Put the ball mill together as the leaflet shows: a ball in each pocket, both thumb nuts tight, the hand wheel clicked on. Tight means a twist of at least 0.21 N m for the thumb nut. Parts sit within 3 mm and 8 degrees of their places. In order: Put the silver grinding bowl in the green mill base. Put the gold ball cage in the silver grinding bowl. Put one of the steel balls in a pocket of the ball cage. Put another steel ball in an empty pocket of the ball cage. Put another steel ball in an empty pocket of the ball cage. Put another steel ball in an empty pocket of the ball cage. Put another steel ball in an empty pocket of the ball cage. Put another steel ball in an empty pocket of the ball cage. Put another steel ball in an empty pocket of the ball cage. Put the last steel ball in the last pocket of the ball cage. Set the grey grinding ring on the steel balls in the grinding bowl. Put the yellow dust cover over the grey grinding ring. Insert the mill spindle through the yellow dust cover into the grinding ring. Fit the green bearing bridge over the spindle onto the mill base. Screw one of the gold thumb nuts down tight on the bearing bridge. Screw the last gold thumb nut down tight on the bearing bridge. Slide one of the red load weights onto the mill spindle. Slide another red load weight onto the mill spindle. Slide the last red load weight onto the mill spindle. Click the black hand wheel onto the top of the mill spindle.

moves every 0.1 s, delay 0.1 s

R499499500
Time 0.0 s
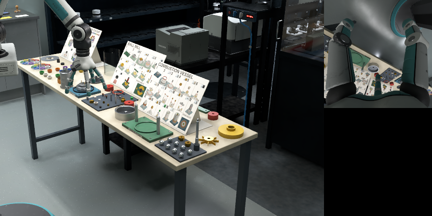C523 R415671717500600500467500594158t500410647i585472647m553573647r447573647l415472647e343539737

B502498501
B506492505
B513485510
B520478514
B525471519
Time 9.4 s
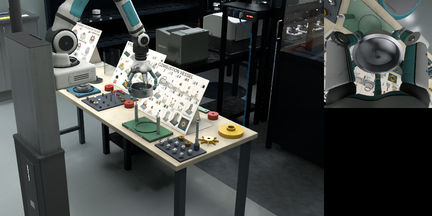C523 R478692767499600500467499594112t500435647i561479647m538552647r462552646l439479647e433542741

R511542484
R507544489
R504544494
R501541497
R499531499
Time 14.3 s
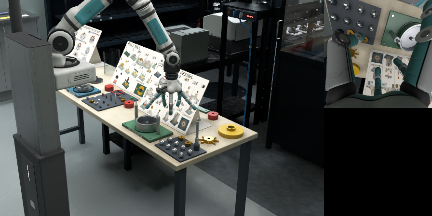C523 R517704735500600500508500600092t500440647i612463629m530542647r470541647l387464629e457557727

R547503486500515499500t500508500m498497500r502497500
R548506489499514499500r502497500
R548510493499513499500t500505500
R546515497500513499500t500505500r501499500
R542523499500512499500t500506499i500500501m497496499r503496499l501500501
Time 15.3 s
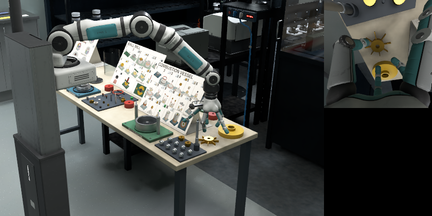C523 R561727729499600500552501585075t500454647i613463629m527536647r474537647l390464632e479600723

R499517500
R499506500l499500499
R499500500500500499500
hold
hold
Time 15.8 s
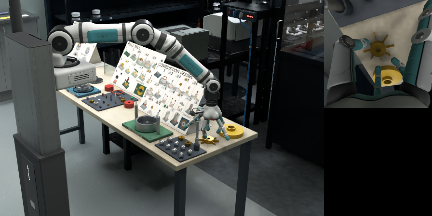C523 R561734729500600500553500585076t500454647i613463629m527537647r473537647l388464630e481609723

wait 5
R498499501
hold
R498498501
hold
hold
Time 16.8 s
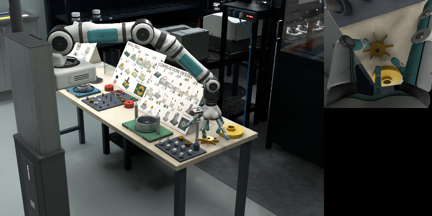C523 R561734729500600500553500585076t500454647i613463629m527537647r473537647l388464629e480608723

R499508499500501500500t500502500m499498500r501499500
R498516499t500505500m497496500r503496500
R498518499t500508500m495493500r505493500
R499513499t500510500m494491500r506491500
R498506500t500511500m493491500r507491500
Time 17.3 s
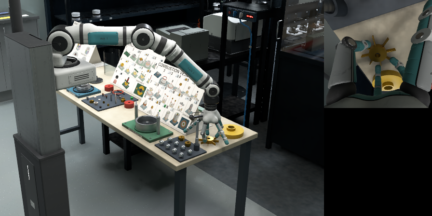C523 R561740729500600500554500584064t500461647i613463629m524532647r476533647l388464629e481614723

R499501500t500511500m493490500r507490500
Rt500503499i499500501m498498499r502498499
Rt500508497i497501503m495494497r505494497l504501503
Rt500513494i494502505m492491495r508491495l506502505
Rt500516493i493502506m491489494r509489494l506502505
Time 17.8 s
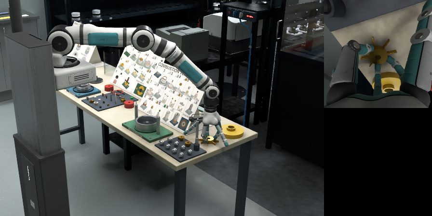C523 R561742729500600500554500584043t500472646i612464630m518523646r482524646l390464631e481616723

Rt500514494i494502505r508490495l506502505
Ri494502505r508490495l506502505
R499496500i494502505l506502504
R499488500i494502504l506502504
R498476500i496501502l506502504
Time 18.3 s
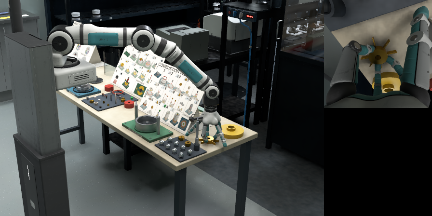C523 R561741729500600500554500584041t500473646i602467638m517523646r482523645l399467638e481615723

R496462501501499499500i498501501l507502504
R493452502501498500500i496501503l507502504
R487449504500495500500i494502504l506502503
R481451507499492500500i496501502l505502503
R473456511499490501500i501500499
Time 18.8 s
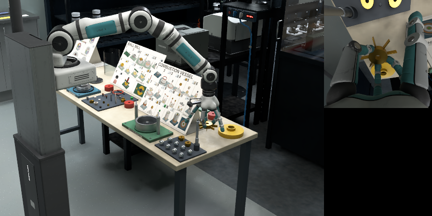C523 R557719730501600500549499587041t500473646i595469643m517523646r482523645l408470644e478595724

R467461513500489501500i501500499
R461469515500487500500i498501501
R456476516500486500500
R453484518500486501500
R452489518500485501500i497501501r509490495
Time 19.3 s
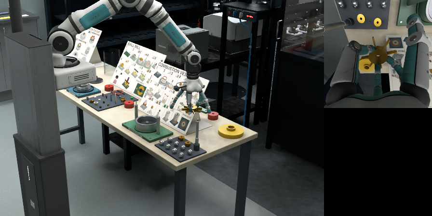C523 R537703738501600500527500596041t500473646i593470644m517523646r482523645l410471645e466569727

R451494519500485501500
R452497518500485501500
R452500518500485501500i498500501
R452503518500486501500
R452507518500487500500
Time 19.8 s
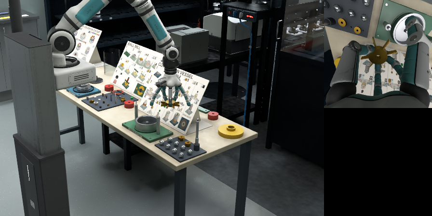C523 R511702749500600500499500600041t500473646i590471645m517523646r483523646l410471645e455556733

R453512517500487500500
R456519515500488501500
R462526514500490501500
R471535510500493500500
R480539506500495500500
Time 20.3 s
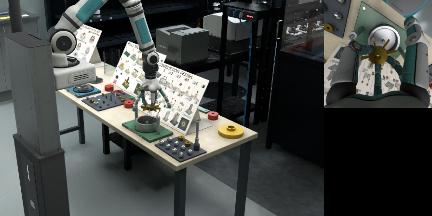C523 R488713758500600499477501597041t500473646i589471645m518523646r483523646l410471645e451555742

R489533502
R497522500501499500500
R499510499
hold
hold
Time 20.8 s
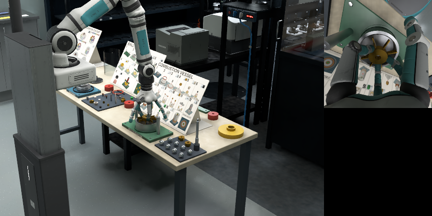C523 R484727759500600500474500596041t500473646i589471645m518523646r483523646l410471645e458566748

hold
hold
hold
R500499499
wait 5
R500498499
hold
hold
hold
R500499499
R500499498
R500500498500501500500
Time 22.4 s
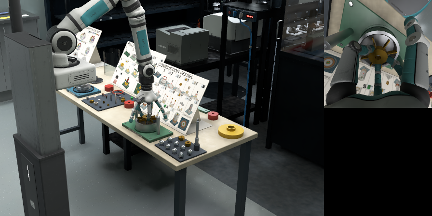C523 R484727759500600500474500596041t500473646i589471645m518523646r483523646l410471645e458566748

R500502498
R500503499
R499503499
R499504499
R500504499
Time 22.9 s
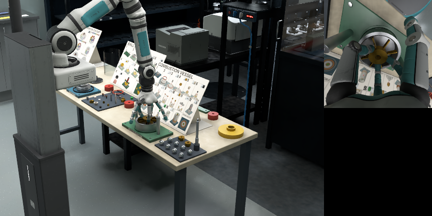C523 R484728759500600500475500597041t500473646i589471645m518523646r483523646l410471645e459567748

R500503499
R499503499
R499504499
R500498499
R500495499
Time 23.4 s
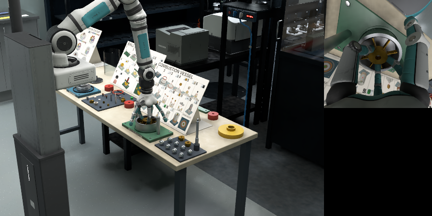C523 R484731759500600500474500597041t500473646i589471645m518523646r483523646l410471645e461570748

hold
hold
hold
hold
R499494499
R499489499
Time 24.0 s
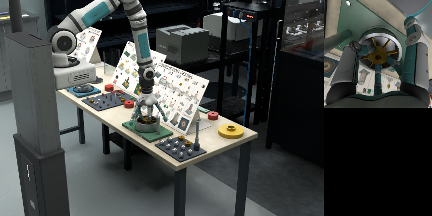C523 R484730759500600500474500597041t500473646i589471645m518523646r483523646l410471645e460569748

R500488499m491491495r508489494
R500489499
R499493499
hold
hold
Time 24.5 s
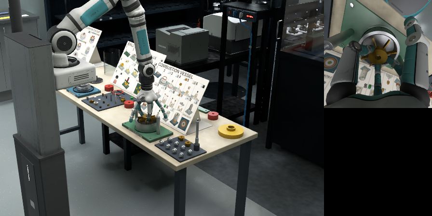C523 R484726759500600500475500597041t500473646i589471645m517523646r482523646l410471645e458565747

hold
R500498499
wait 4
R499499499500499500500
R499501499
R499503500
R499504500
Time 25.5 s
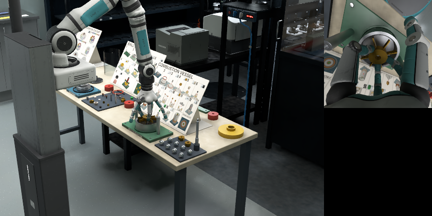C523 R484727759500600500474500596041t500473646i589471645m517523646r482523646l410471645e458566747

R499504499
R500504499
R500504499
R500504499
R500503499
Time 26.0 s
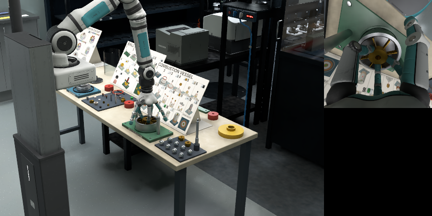C523 R484730759500600500474500596041t500473646i589471645m517523646r482523646l410471645e460568748

R499504499
R499505499
R499504499t500513493r510490494
R500503499
R500502499
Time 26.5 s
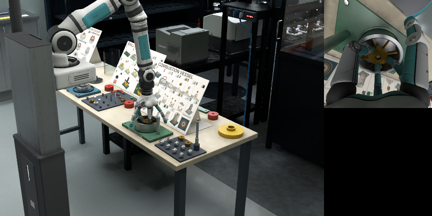C523 R484733759500600500474500596041t500473645i589471645m517523646r482523646l410471645e462571749

hold
R499500499
hold
hold
R499501499t500507497m496495498r505494497
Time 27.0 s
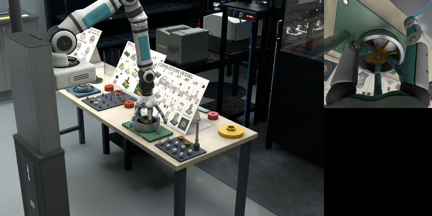C523 R484734759500600500474500596041t500473645i589471645m517523646r483523646l410471645e462572749

Rt500499500m500499500r500499500
Rm500501500r500501500
R499498499499499500500m501501500r499501500
R499489499t500500499
R499478499499500500500t500499500m501501500r499501500
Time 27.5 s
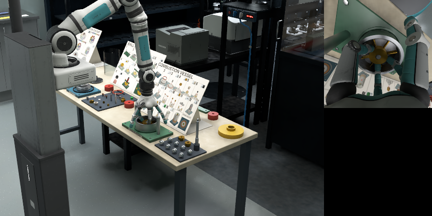C523 R484733759500600500473500596044t500472645i589471645m518525646r481525646l410471645e462572749

R499473499t500496501i507498496m501502500r499502500l493498496
R500476499t500495501i513496492m502503500r499503500l487496492
R500486499t500496501i516495490l482494488
R500495500i513496491r499502500l486495490
Rt500499500i510497493l490496492
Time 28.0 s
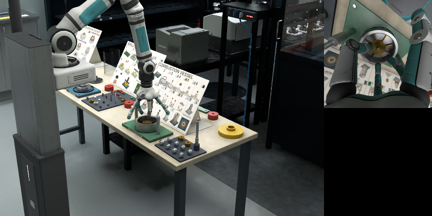C523 R484722759500600499473501596051t500467646i602467637m520527646r480527646l396467637e456563746

Rt500499500i508498494l494498495
Rm500501501
Rt500491503i498500501m505507503r495506503l501501501
Rt500474505i489503508m515521505r485521505l511504508
Rt500457503i480506513m525535502r474535502l520506513
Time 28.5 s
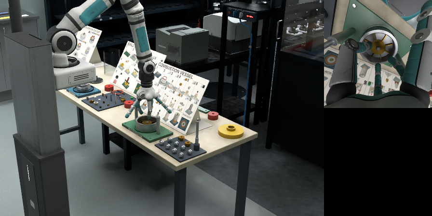C523 R484723759500600499473501596062t500461648i609464632m523531648r477531648l390464631e456563747

Rt500458498i479507512m527537497r473537497l522507513
Rt500468495i484505509m519526495r481526495l516505509
hold
hold
hold
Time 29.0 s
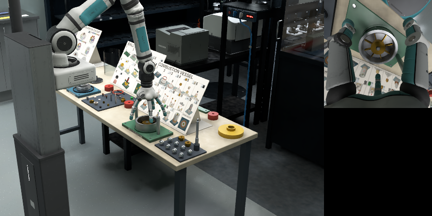C523 R484723759500600499473501596158t500410647i586472646m552572647r448572647l414472646e456563747

R500491498t500504500i498501500m499499500r501499500l502501500
R501482497t500508500i495502500m497496500r503496500l505502500
R502477495500501500500t500510500i492503500m495493500r505493500l508502500
R503477494500502500500t500510500i491503500m494492500r506492500l509503500
R506479492500502500500t500509500i490503500m494492500r506492500l510503500
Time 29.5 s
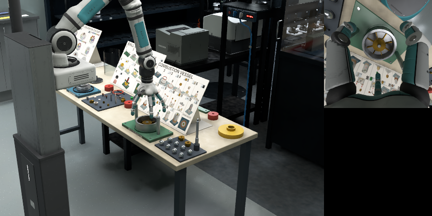C523 R485715758500600499474501597148t500418647i579474647m548566647r452566647l421474647e453558744

R508481489500503500500t500507500i490503500m494492500r506492500l510503500
R510482487500504500500t500505500i490503500m494491500r506491500l510503500
R510484485500504500500t500505500i490503500m494491500r506491500l510503500
R511487484500505500500t500506500i490503500m494491500r506491500l510503500
R513488484500505500500t500507500i490503500m494491500r507491500l510504500
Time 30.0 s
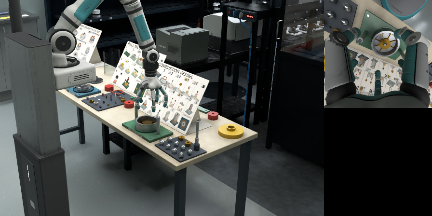C523 R490705751500600499481501598119t500429647i564479647m539553647r461553647l436479647e448551738

R514490483500505500500t500508500i490503500m493491500r507491500l511504500
R513491482500505500500t500508500i490504500m493491500r507491500l511504500
R513492482500505500500t500508500i489504500m493491500r507491500l511503500
R514494482500505500500t500508500i489504500m493491500r507491500l511503500
R514496481500506500500t500509500i489504500m493491500r507491500l511503500
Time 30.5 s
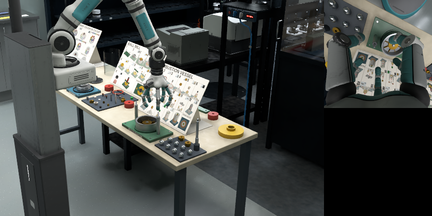C523 R497701742500600500491500600089t500441647i548484647m529540647r471540647l452484647e448549731

R514497481500506500500t500510500i489504500m493490500r507490500l511504500
R514499482500505500500t500510499i489504499m493490499r507490499l511504499
R514502482500505499500t500511499i488503499m493490499r507490499l511504499
R512507482500505499500t500511500i492502500m496495500r503495500l505502500
R512510484500505500500t500511500i495501500m497496500r503496500l505501500
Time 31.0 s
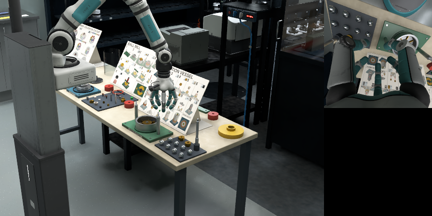C523 R506701732500600500501500600056t500457646i532490647m519526646r481526646l468490646e451551725

R511514486500505500500t500511500i496501500m498497500r502497500l504501500
R509516488500505499500t500505500i498501500m499499500r501499500l501500500
R506518490500504499500t500504498i491503497m495493497r505493497l508503497
R505520492500504500500t500501500i499501500m499499500r501499500l501500500
R504521493500504500500t500504500l501500500
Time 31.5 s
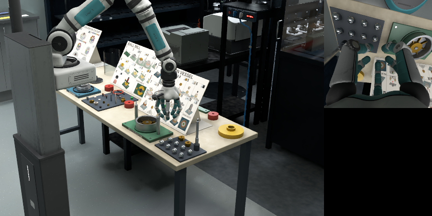C523 R511710725500600500510500600039t500469646i525492646m515521646r485521645l474492645e459558722

R503521495500503500500t500504499i495502498m497496498r503496498l505502498
R502521496t500500501i501499501m501501501r499501501l500500501
R501522497499501499500t500499501i501499501m501501501r499501501l499500501
R500523498t500504499i495501498m497496498r503496498l505502498
R499522499t500502500i502499500m501502500r499502500l498500500
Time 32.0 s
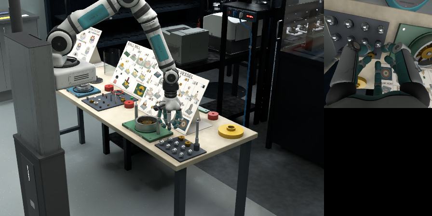C523 R513723723500600500514500599038t500470647i525492646m515521646r485521646l475492646e466568721

R500520500l498499501
R500517500r497504502
R499510500
hold
hold
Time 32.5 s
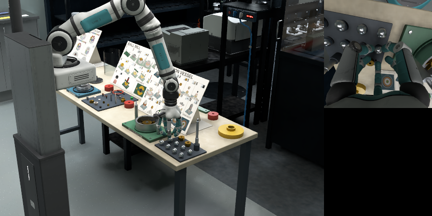C523 R513732723500600500514500599039t500472647i526491646m516522646r484523647l474491647e471576721

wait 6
R498499500
hold
hold
hold
R499508500501500500500t500503500i498501501m499498501r502497500l503501500
R500516500t500507500i494502501m497495501r504494500l507502500
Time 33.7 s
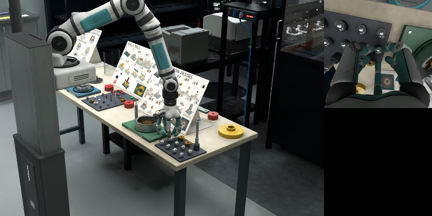C523 R513732723500600500514500599040t500472647i526491646m516522646r484523647l474491647e471576721

R499517500t500510500i491503500m495492500r506492500l510503500
R499513500t500505500i494502500m497495500r503495500l505502500
R499507500t500505500i494502500m496495500r504495500l505502500
Rt500501500i498501499m498498499r502498499l502501499
Rt500506497i491503495m495493495r506493495l509503495
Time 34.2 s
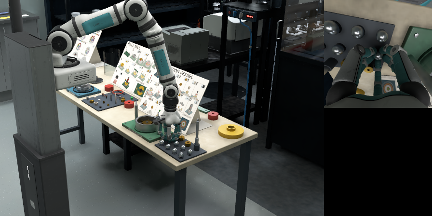C523 R513739723500600500514500599023t500481647i519494647m512516647r488516647l482494647e474582721

Rt500511494i485505491m491488491r509487491l515505491
Rt500513492i483506489m489485489r511485489l517506489
Rm490486490r510486490l516505490
R499497500
R499488500t500511494i484505491
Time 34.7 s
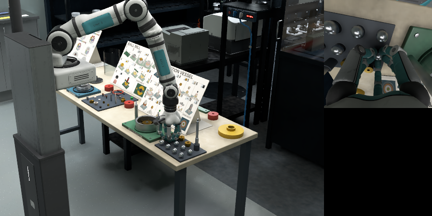C523 R513739723500600500514500599019t500483646i517494646m511515646r490514646l484495646e474582721

R499477500
R500465504
R502456509
R504456521
R504463532
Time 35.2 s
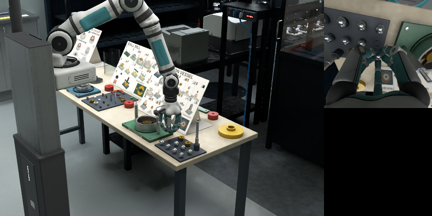C523 R514725725501600500514500599019t500483646i517494646m511515646r490514646l484495646e468571722

R501474542
R496485547
R485495546
R474502542
R465509534
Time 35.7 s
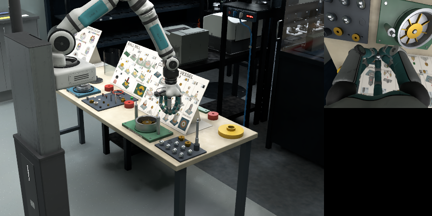C523 R512713748500600500514500599019t500483646i517494646m511515646r490514646l484495646e461563735

R461515527
R464522518
R472526510
R485524504
R496517500
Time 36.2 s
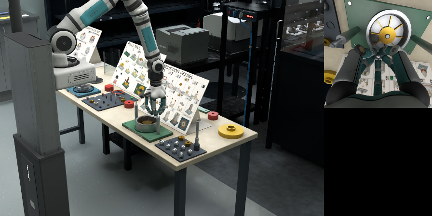C523 R494723762501600500514500599019t500483646i517494646m511515646r490514646l484495646e459566746

R500508499
R500502499500500500500
hold
R499499499
hold
